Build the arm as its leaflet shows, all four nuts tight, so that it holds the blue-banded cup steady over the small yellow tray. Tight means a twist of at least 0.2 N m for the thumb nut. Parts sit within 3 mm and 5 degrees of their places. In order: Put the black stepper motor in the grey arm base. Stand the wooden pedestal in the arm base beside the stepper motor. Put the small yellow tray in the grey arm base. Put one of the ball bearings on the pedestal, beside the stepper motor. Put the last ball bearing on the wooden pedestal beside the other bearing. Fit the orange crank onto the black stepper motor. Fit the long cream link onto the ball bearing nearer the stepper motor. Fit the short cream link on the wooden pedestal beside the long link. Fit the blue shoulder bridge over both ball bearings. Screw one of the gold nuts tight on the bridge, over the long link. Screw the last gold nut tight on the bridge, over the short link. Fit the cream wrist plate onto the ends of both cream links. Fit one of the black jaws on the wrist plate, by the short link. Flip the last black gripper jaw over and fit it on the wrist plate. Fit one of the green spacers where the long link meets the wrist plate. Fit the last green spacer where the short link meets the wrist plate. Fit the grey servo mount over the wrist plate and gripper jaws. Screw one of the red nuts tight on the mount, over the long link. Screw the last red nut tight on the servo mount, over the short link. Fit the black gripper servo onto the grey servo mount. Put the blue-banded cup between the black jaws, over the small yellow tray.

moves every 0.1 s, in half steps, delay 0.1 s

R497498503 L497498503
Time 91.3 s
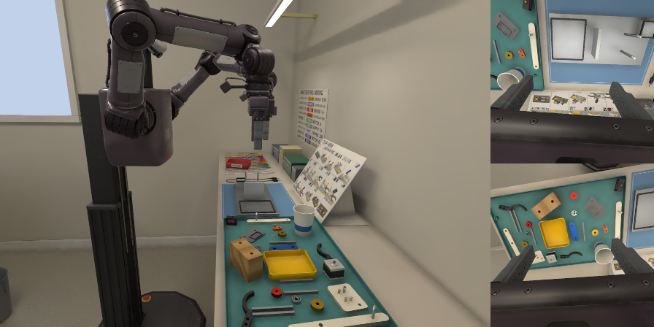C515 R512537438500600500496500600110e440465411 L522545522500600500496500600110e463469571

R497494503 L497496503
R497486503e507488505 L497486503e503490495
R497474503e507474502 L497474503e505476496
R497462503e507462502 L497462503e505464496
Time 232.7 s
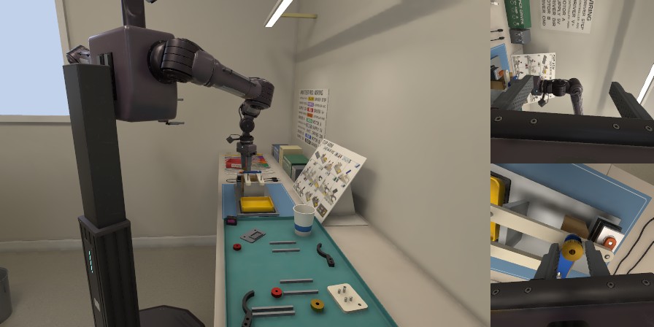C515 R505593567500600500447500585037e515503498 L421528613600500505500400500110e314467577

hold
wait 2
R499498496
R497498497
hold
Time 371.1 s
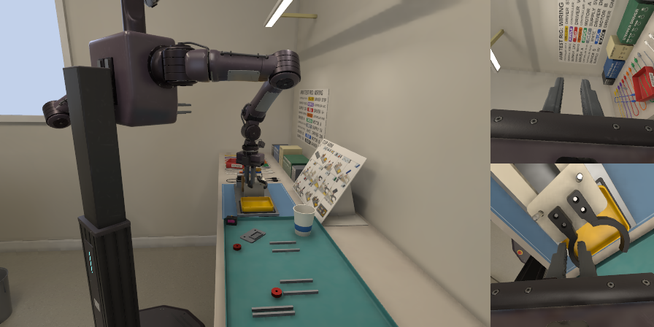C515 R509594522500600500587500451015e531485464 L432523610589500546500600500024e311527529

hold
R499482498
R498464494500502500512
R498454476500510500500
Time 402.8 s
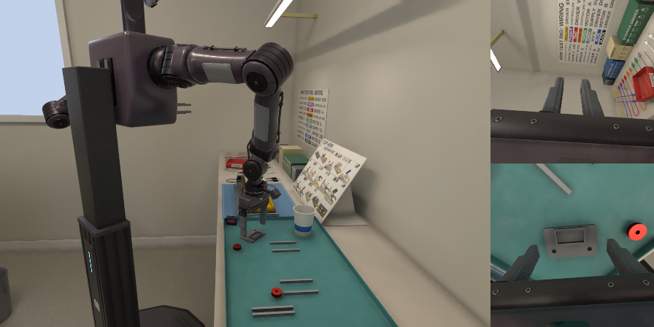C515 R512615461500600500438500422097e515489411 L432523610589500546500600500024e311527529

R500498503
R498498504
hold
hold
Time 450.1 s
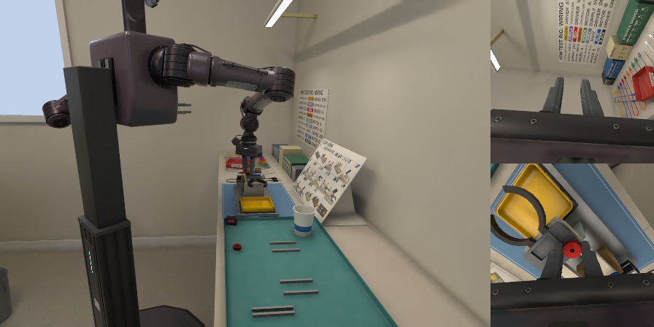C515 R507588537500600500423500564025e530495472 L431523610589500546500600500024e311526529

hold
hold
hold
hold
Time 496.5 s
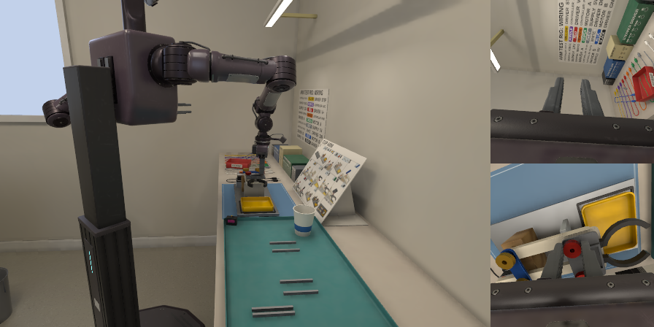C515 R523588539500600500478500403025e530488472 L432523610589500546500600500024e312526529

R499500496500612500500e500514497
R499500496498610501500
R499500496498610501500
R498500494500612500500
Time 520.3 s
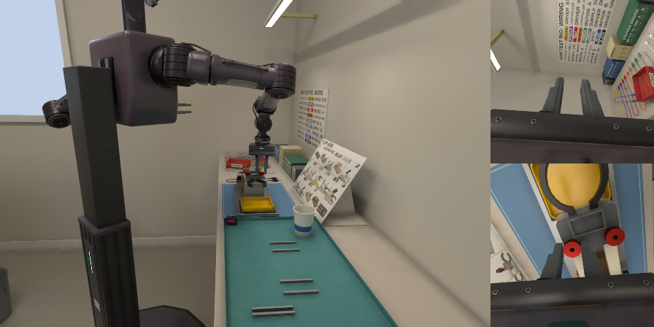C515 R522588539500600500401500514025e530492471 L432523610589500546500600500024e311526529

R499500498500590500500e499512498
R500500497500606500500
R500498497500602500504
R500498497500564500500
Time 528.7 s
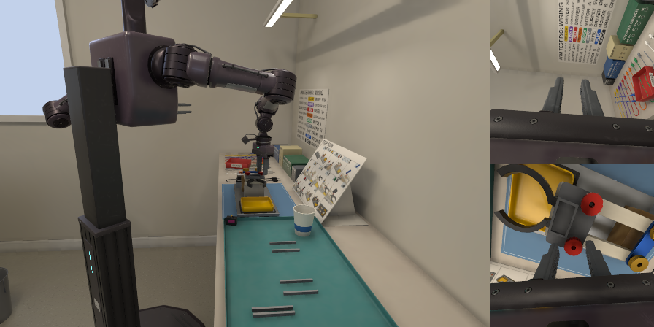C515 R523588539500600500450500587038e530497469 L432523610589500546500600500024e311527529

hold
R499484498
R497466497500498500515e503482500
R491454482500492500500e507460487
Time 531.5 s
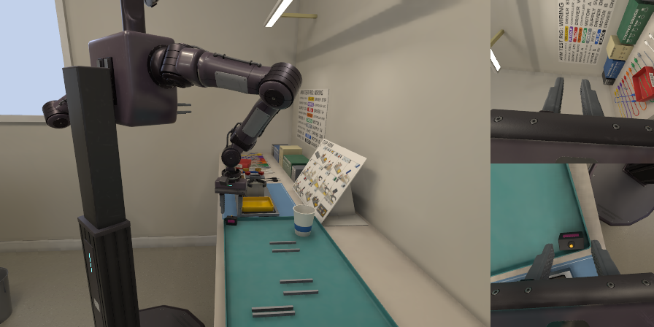C515 R492610482500600500401500514053e525497430 L432523610589500546500600500024e312527529

hold
hold
R499500498
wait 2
R499514498
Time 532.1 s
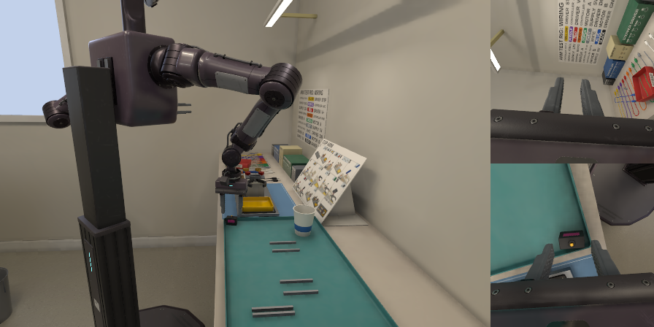C515 R492610483500600500401500514053e525497430 L432523610589500546500600500024e312527529

R499530498
R499532498500502500500
R502524499
hold
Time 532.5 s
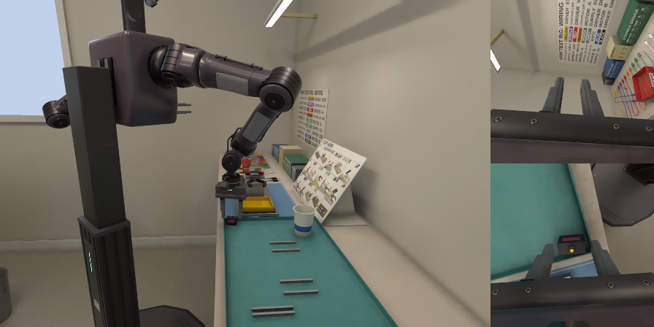C515 R492616483500600500401500515053e526499432 L432523610589500546500600500024e312527529

R499502498
hold
R499498498500500500493
R499498498
hold
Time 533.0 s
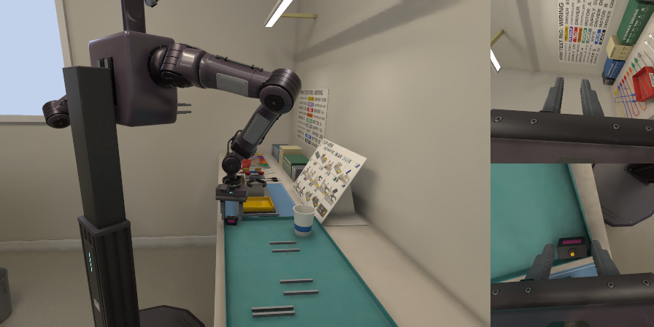C515 R492617482500600500401500515053e526500433 L432523610589500546500600500024e312527529

hold
hold
R499500498500500500493
hold
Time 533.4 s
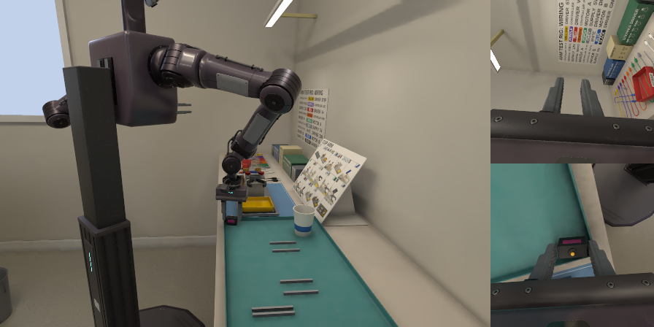C515 R492617482500600500401500515040e526500433 L432523610589500546500600500024e312527529

R499500498500500500493
hold
hold
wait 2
R499480498
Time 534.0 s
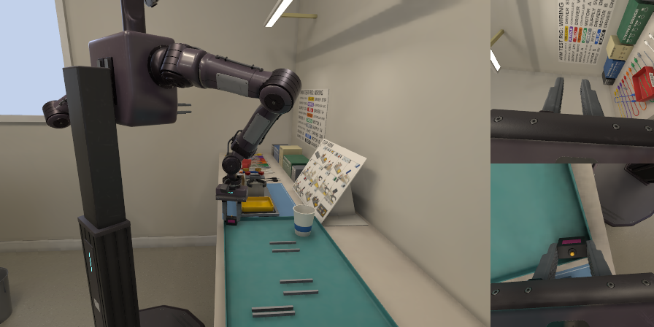C515 R492617482500600500401500515039e526500433 L432523610589500546500600500024e312527529

R497460503e502480493
R490448523500498500500
R482446545500496500500
R476448566500494500500
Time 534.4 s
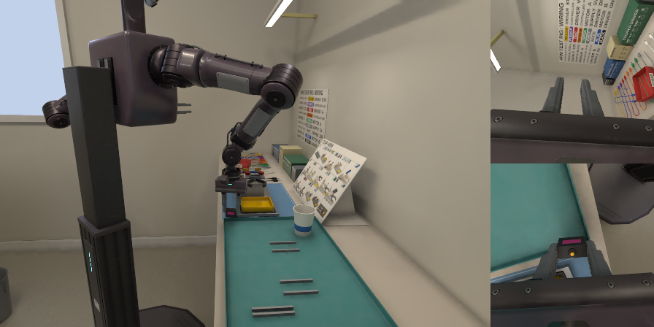C515 R491608486500600500401500514039e526497432 L432523610589500546500600500024e312527529

R474450580500492500500
R474452585499492498500
R477452586500492500500e512494601
R490450583500492500500
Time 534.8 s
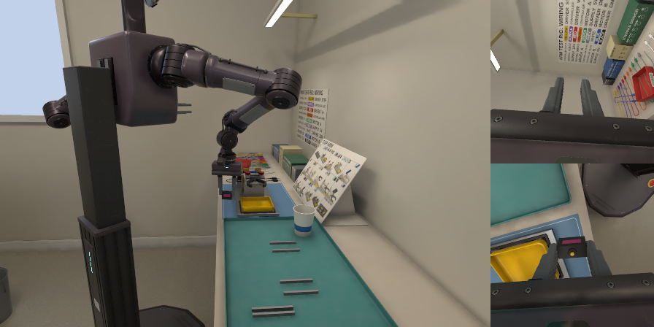C515 R486596506500600500400500508039e530498455 L432523610589500546500600500024e312527529

R504446582500490500500
R522446575500490500500e502460557
R540446568500490500500e503448542
R556448560500490500500e502448524
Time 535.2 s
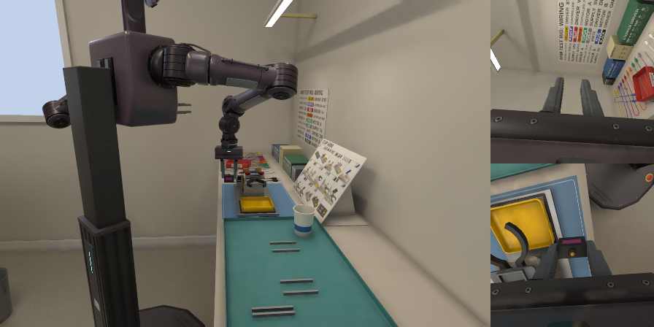C515 R490585523500600500400500500039e531490468 L431523610589500546500600500024e311527529

R569450550500492500500e501446514
R576452544502492499500e498452507
R577458541502492499500e500464503
R572484535500494500500
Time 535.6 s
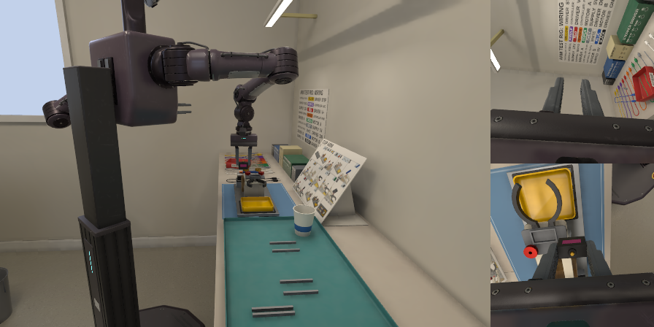C515 R504576533500600500400500495039e531481469 L432524610589500546500600500024e311526529

R562510532500494500500
R537530517
R512528506
R499516498
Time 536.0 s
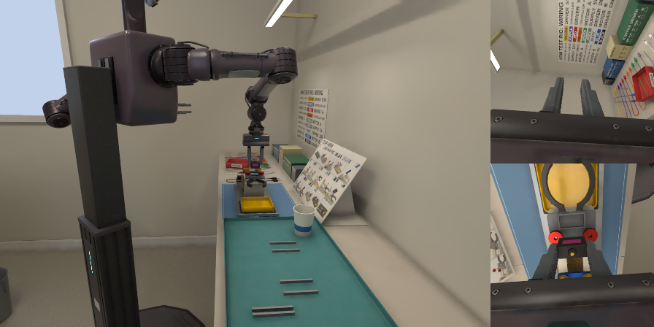C515 R515578539500600500400500491039e530481472 L432523610589500546500600500024e311526529

hold
R497498497
hold
hold
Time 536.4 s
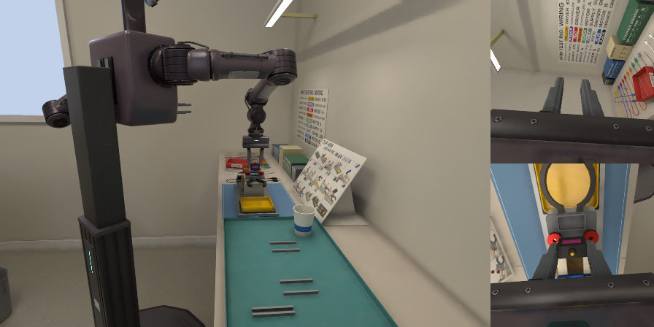C515 R515580538500600500400500491039e530482472 L431523610589500546500600500024e311526529

hold
hold
R499498496
hold
hold
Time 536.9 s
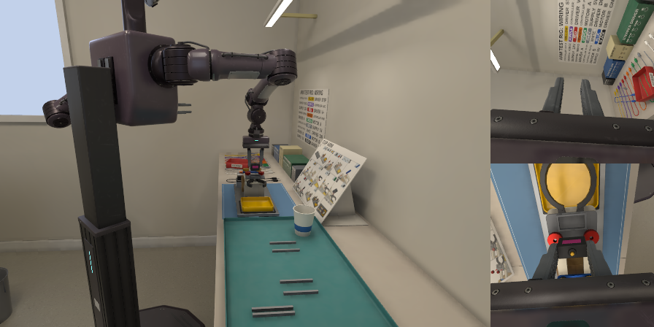C515 R515580538500600500400500491039e530482472 L432523610589500546500600500024e311526529

hold
R499504486
R499510473
R501514466500502500500
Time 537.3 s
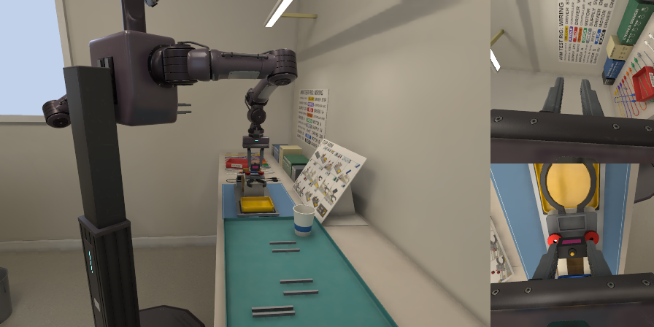C515 R515580537500600500400500491039e530482471 L432523610589500546500600500024e311526529

R500516469
R499516480
R498518488
R500510497
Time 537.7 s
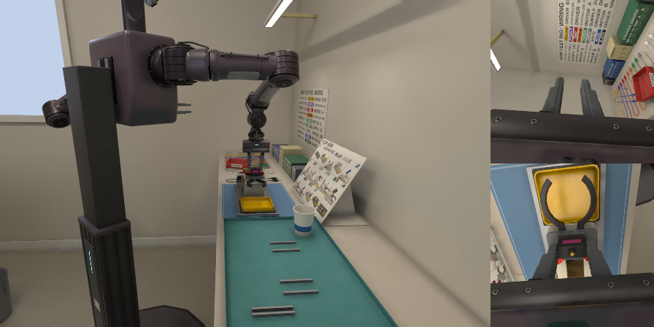C515 R515584532500600500400500492039e531484467 L431523610589500546500600500024e311526529

R499506498
hold
hold
hold
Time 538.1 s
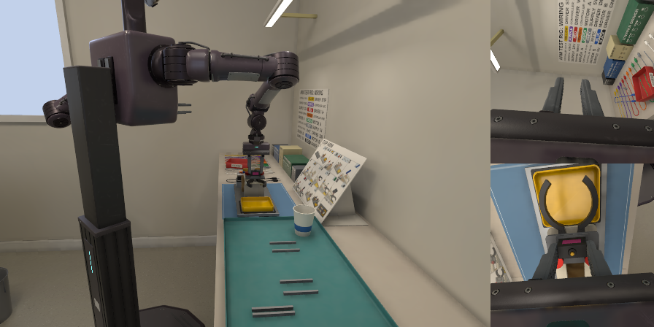C515 R515585532500600500400500492039e531485467 L432523610589500546500600500024e311526529

hold
R499500498502500499513
hold
R499500498500500500500
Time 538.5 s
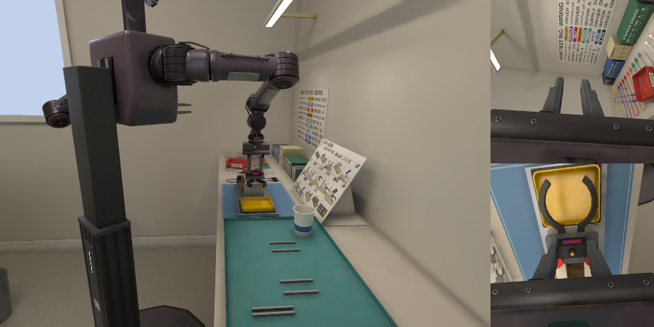C515 R515586532501600500400501492039e531485467 L432523610589500546500600500024e311526529

hold
hold
hold
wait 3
R500476497
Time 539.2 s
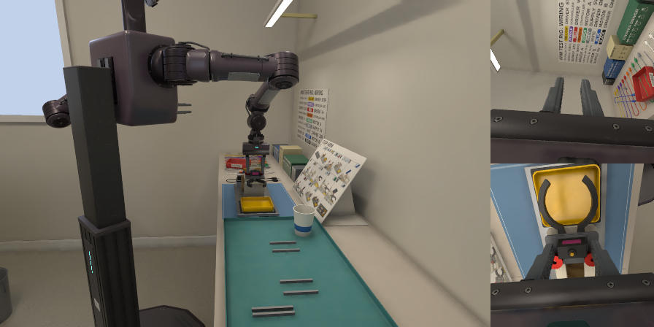C515 R515586532500600500400500492052e531485467 L432523610589500546500600500024e311526529

R501456494500500500540
R503454475500500500540e501476473
R504468451500500500540e502480455
R507492435500500500540
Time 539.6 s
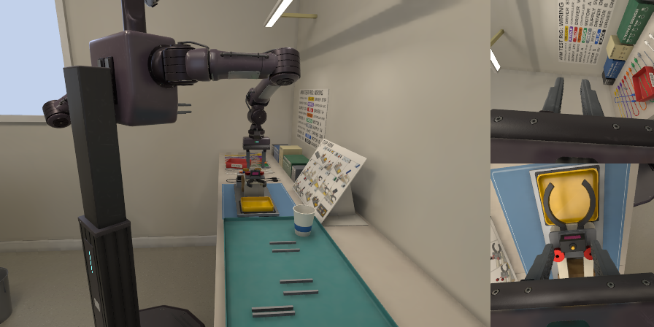C515 R515579530500600500400500492052e531481463 L432523610589500546500600500024e311526529

R507518435501498502540
R505542455500498503529
R502552480
R499540496
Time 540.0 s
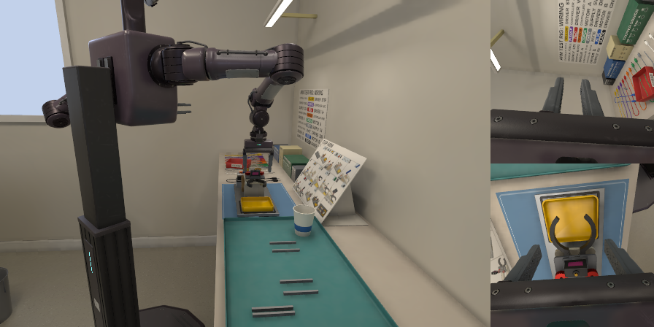C515 R517582518499600501400499491098e532482452 L432523610589500546500600500024e311526529

R498520501
R497506500
hold
hold
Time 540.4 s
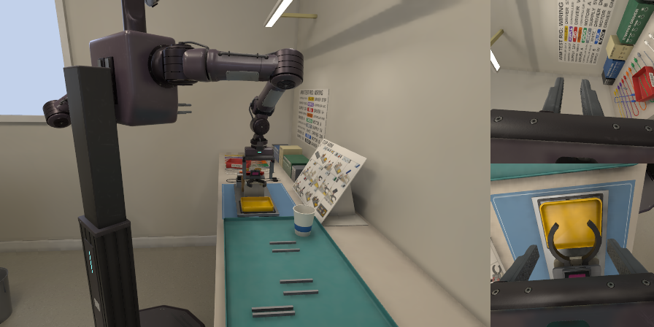C515 R517588518499600500400499491098e532485453 L432523610589500546500600500024e311526529

hold
R500512500
R501526502500502497500
R500526500
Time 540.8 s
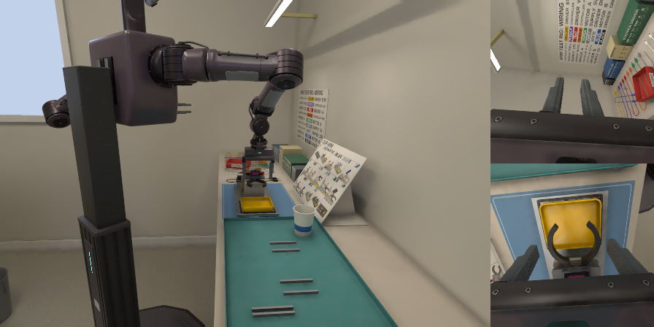C515 R517589517499600500400499491098e532485453 L432523610589500546500600500024e311526529

R498518501
R499510498
hold
R499498498
